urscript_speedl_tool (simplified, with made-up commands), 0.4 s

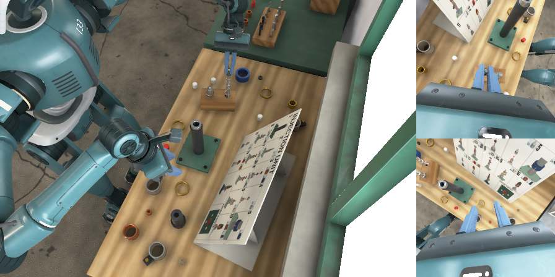R -103 728 361, 39 91 17, 40 0 -91, 38. L 52 835 767, -9 82 -57, -99 0 16, 8. Base. Camera 1032, -2 86 51, 100 2 0

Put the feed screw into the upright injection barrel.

right: speedl(in_tool([0.000, 0.000, 0.000, 0.00, 0.00, 0.00]), a=5)
right: rq_move(168)
left: speedl(in_tool([0.009, 0.000, -0.012, 0.00, 0.00, 0.00]), a=5)
left: rq_move(255)
set_base([0.000, 0.000, 0.000])
